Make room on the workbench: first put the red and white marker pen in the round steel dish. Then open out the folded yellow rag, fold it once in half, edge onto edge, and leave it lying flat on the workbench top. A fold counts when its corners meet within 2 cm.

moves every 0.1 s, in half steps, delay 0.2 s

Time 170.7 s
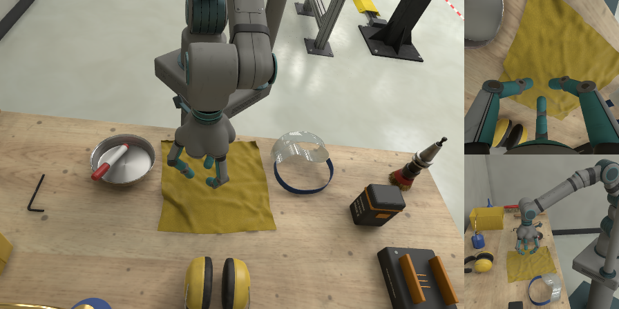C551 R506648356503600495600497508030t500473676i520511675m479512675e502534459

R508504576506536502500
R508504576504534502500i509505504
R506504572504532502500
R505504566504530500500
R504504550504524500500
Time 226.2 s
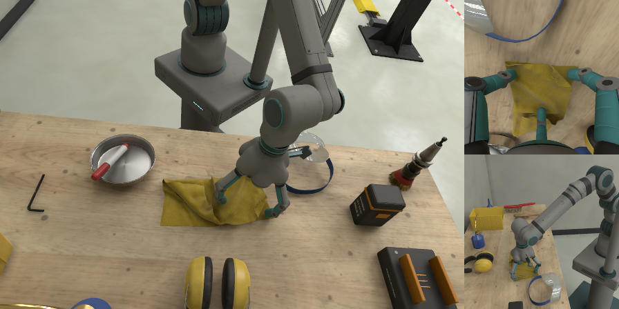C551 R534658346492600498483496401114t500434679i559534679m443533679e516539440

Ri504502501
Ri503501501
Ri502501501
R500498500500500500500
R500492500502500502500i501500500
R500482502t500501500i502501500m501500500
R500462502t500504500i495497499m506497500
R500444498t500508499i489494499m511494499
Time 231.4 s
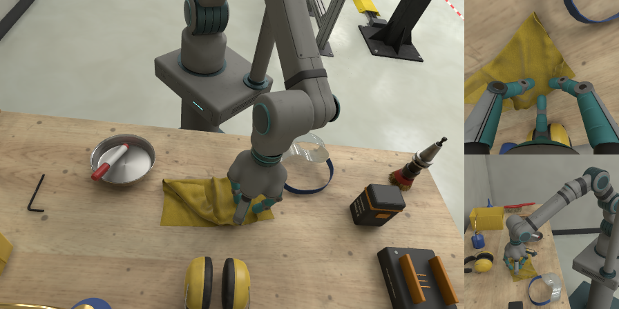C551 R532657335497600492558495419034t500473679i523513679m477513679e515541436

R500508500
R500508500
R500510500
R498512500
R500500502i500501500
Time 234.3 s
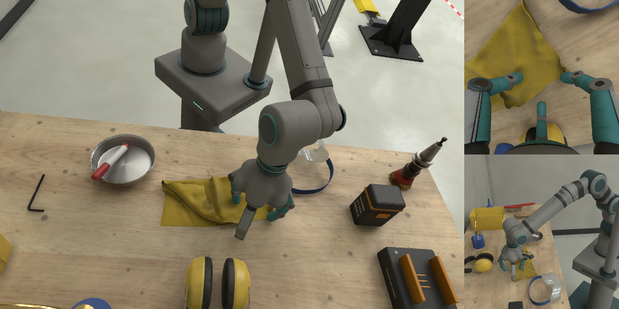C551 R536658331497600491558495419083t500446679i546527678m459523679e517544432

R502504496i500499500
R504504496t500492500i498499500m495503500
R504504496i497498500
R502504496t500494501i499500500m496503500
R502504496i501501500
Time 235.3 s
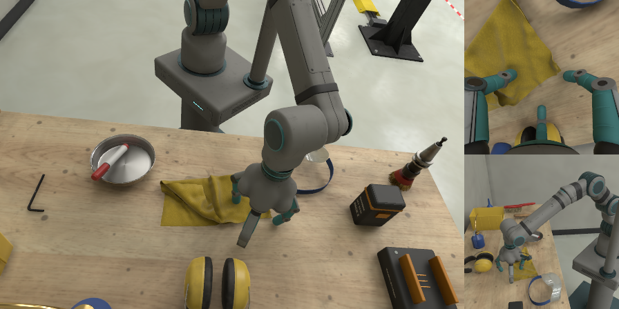C551 R537658329497600492558495418100t500437679i551530679m450529679e518545431

Rt500505500
Rt500506500
R500500500500500500500
R500490500498500498500t500505500
R498478498
R492454501t500501500
R482434503t500503500i498498500m502498500
R456434508504500498500t500505500i496497500m505497500
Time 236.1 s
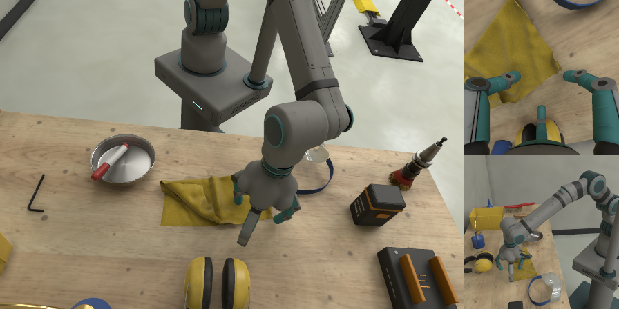C551 R536653329497600491558494419096t500443679i551530679m450529679e517544433

R427450514508500497500t500505500
R413468517510500497500t500505500i495498500m505497500
R415476517510500497500i495498500m504498500
R431486514508500497500t500504499i495497499m505497499
R452488508t500501500i499499500m501499500
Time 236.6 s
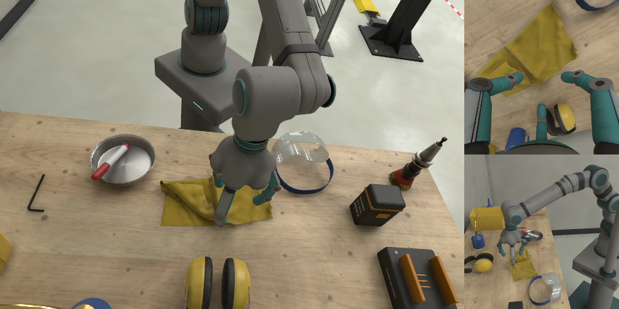C551 R516640333501600497558497418082t500450679i545526679m456525679e509539437

R474494504i499499500
R492498501502500502500
hold
hold
hold
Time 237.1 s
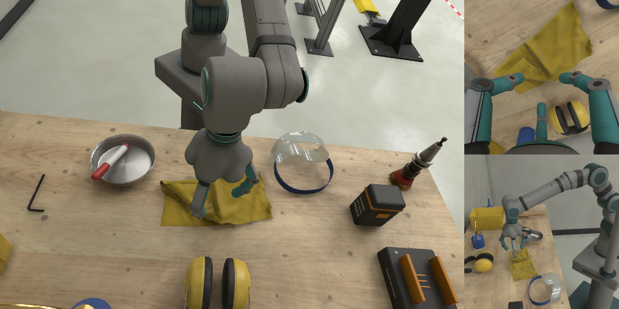C551 R512639334501600499558499418080t500450679i543525679m457525679e507539437

R496502500500494500500i501500500
R490504501500488500500
R482508503502482502500
R478510504502474502500
R474512504502470502500
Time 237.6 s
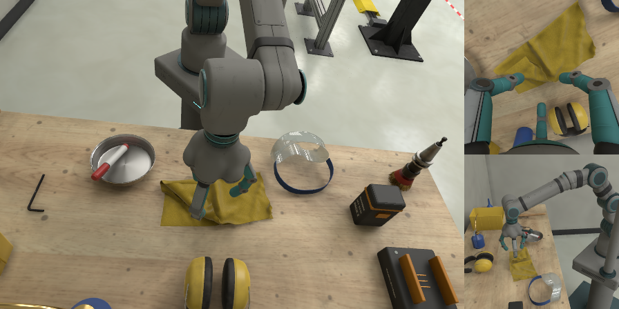C551 R510640334500600500564500423080t500450679i544525679m457525679e507539437

R474512502500468504500
R472514502500466504500
R472512504502466504500
R470512504502466504500
R472514504502466504500
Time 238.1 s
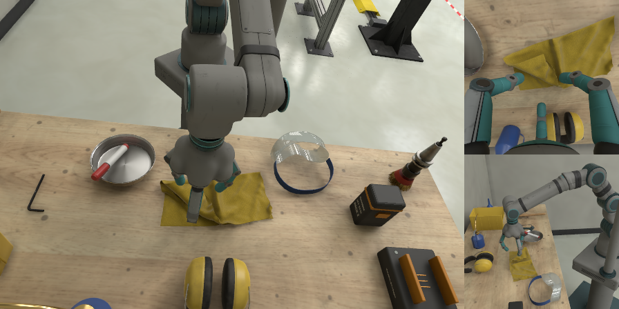C551 R502644335498600501585503447080t500450679i544525679m457525679e505539436

R472514504502466502500
R472514504502466502500
R472512504502466504500
R472512504500466504500
R472512504500466504500
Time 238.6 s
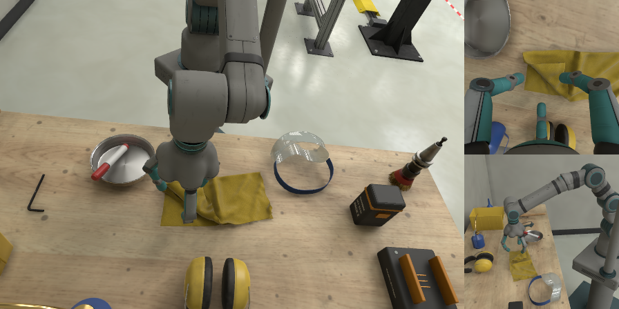C551 R494648336495600502597506477080t500450679i544525679m457525679e503540435

R472514504502468504500
R476514502502470504500
R482514501500474502500
R490522503500484502500
R492528503
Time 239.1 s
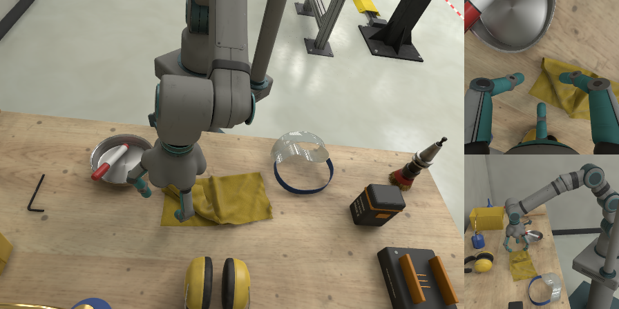C551 R487652337492600501599508509080t500450679i544525679m457525679e502540435

R496522502500500500500
hold
hold
hold
R500500500
R500504500
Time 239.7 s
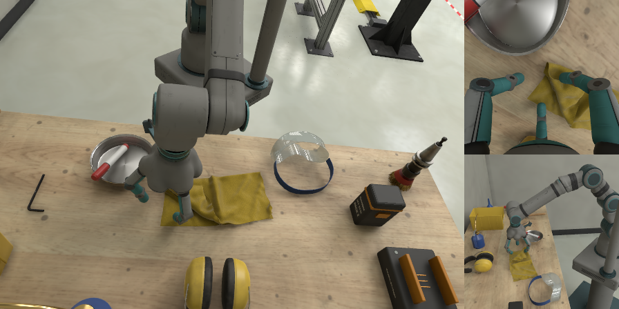C551 R487656337491600501599509509080t500450679i544525679m457525679e502541434

R500508500
R500508500
R500508500
R500508500
R500508500
R500508500m499501500
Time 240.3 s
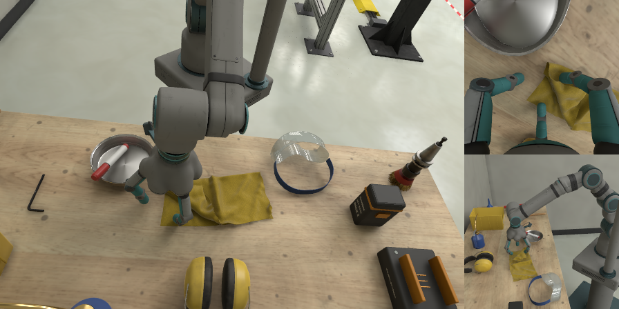C551 R487658337491600501599509509080t500450679i544525679m457524679e502542433

R500510500
R500500500i499501500
R498498502
Rm498502501
hold
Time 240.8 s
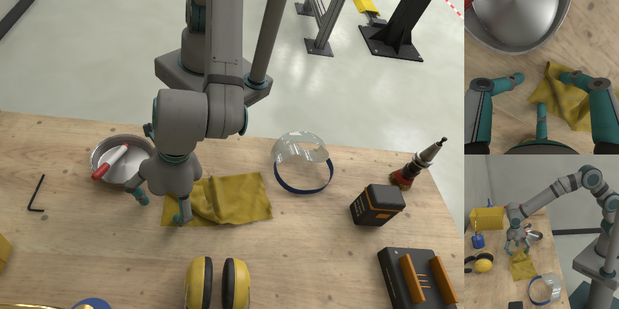C551 R487658337492600501599508509080t500450679i544525679m457525679e502542433

Rm498501500
hold
R500502502t500497500i502501500m496502500
R498502504m496502500
R496504504500502502500t500495500i504502500m493504501
R496504504
R497504506t500495500i506503500m492504501
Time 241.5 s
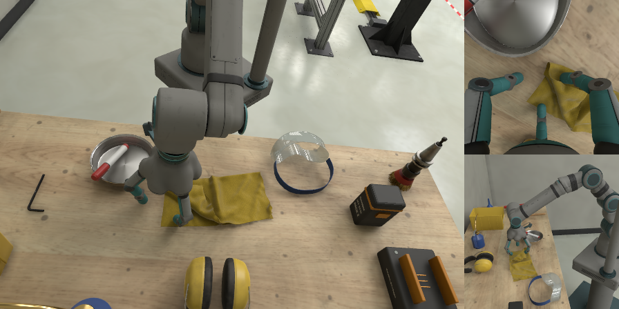C551 R486658338491600500599509509087t500446679i545527679m454527678e502541434

R497504506i506503500m492504501
R496506504t500495500i508504500m490505500
R496504504m491505501
R497504506t500495500i508504500m489506500
R497504506m491505501
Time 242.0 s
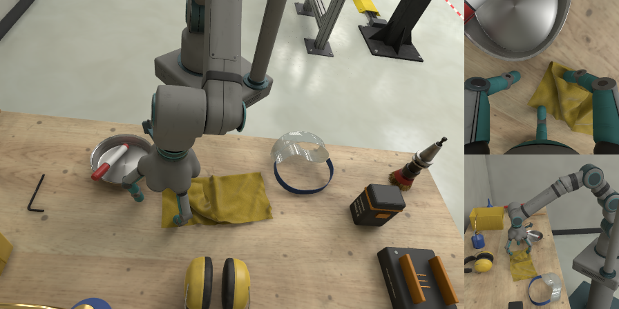C551 R485658339491600500599509508101t500441679i552530678m447530678e501541435

R495506506t500495500i508504500m490506500
hold
R496506504
Ri503501501m494503501
Ri502500501m496502501
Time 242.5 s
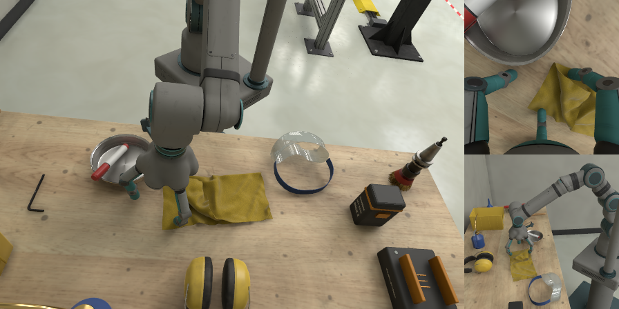C551 R484658340491600500599509508115t500435679i559534678m441535678e501540436

Rm497501501
Ri500499500
R500506502m498500501
Ri499499500m499499501
R500494500i499499500
R500482500i499498501m500499501
R500460500i498499500m502499500
R500436500m504498500
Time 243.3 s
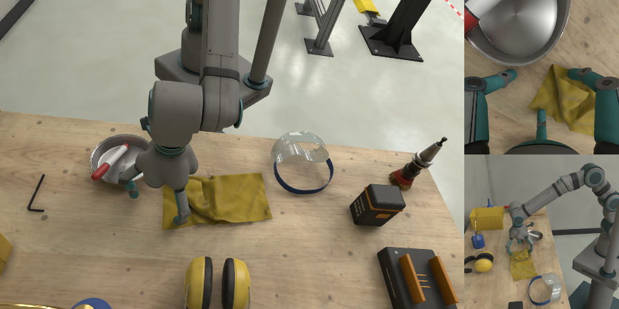C551 R484655340491600501599509508115t500435679i558533679m440534680e501540436

R502428498
R502442500
R500466500m501500499
R500484500
hold
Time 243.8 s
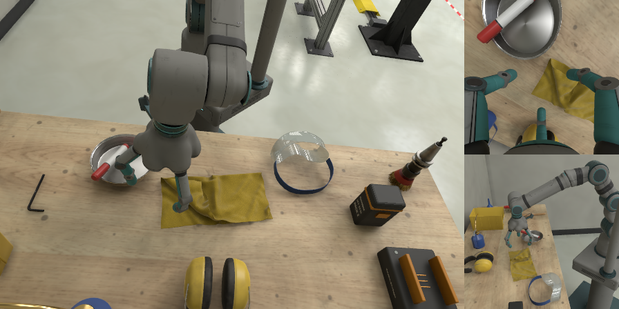C551 R484641340491600500599509508111t500435679i557533679m443532679e501537441

R500500500
hold
R502500502500500498500t500511500i491495500m509495500
R510502505498500496500t500512500i490494500m510494500
R523506512496498494500t500512500i490494500m510494500
R538508517493498493500t500512500i489494500m510494500
R550510524491500491500t500511500i489494500m510494500
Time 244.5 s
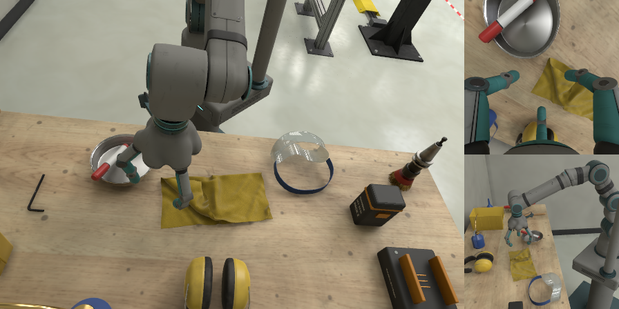C551 R486642341493600500599507509093t500445679i549528679m451528679e501536443

R563514529489500487500t500505500i495497500m509495500
R563514529489500487500t500504500i495497500m504498500
R556512527489500487500
R546510522491498489500t500507498i492495497m506497498
R533508515495498492500t500503499i497498499m503498499
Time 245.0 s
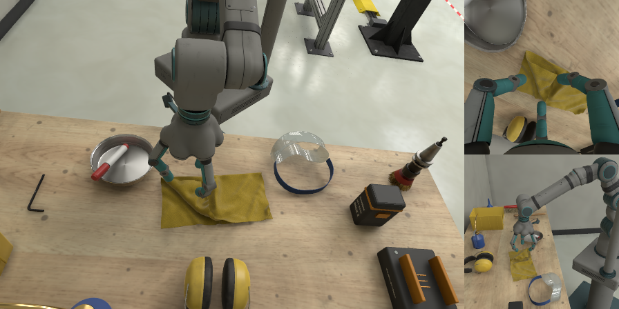C551 R501645347502599490600499509069t500456679i539522679m462522679e502532454

R519504509498500494500t500499500i501500500m501500500
R506500503
Ri502502501m498501501
hold
hold
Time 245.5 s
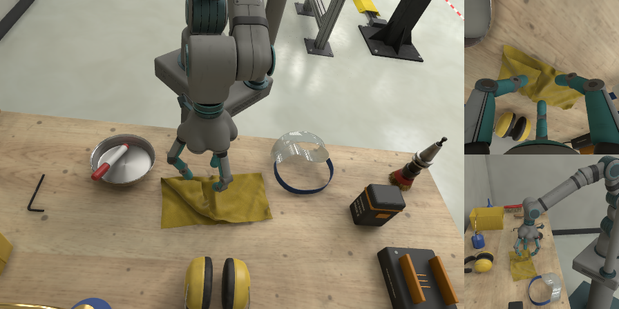C551 R508646350508599486599494510065t500457679i537521678m464521678e502531457

R502504500500502500500t500510500i491495500m508495500
R504510500500506500500t500511500i490494500m510494500
R504516502500508500500t500512500i490494500m510494500
R504520502500510500500t500511500i490494500m510494500
R504526502500510500500t500505498i493496497m506496497
R504528502500508500500t500503500i497498500m503498500
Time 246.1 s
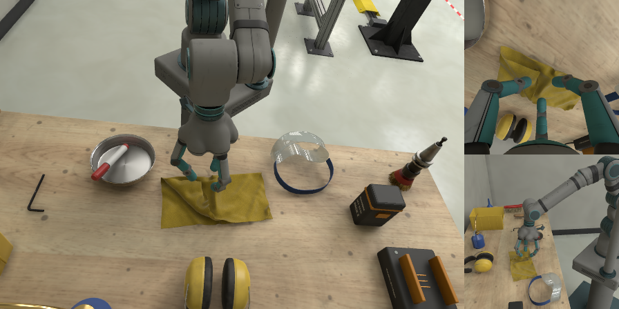C551 R509649350507599486600494505043t500469679i527516679m472516679e503532456

R502524502t500505498i493496497m507496497
R500518502t500514495i484491492m516491492
R500508500t500501500i499499500m501500500
Rt500505498i493496497m506497497
Rt500507497i491494495m509495496
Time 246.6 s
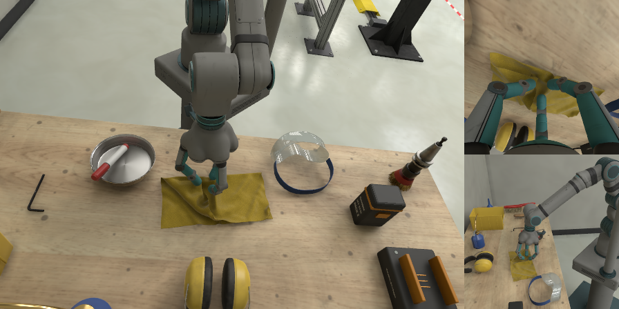C551 R509655351506599486600494500012t500482675i512507673m487507673e503533454

Rt500496503i506503504m494503504
hold
R500502500
R500506500m495503502
R500510500t500499500
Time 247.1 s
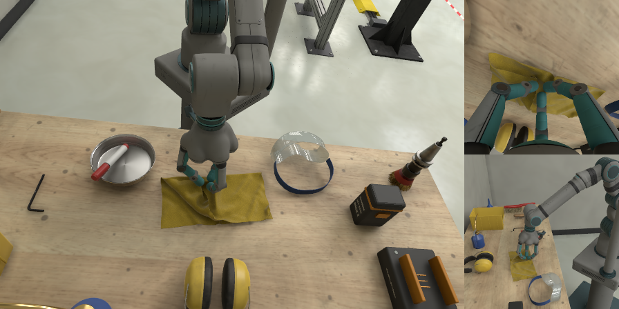C551 R509655350506599486600494500024t500477678i518510678m481511678e503533454

R500510500i501501500
R498508500
R498508500498500500500
R500510500
R500512502
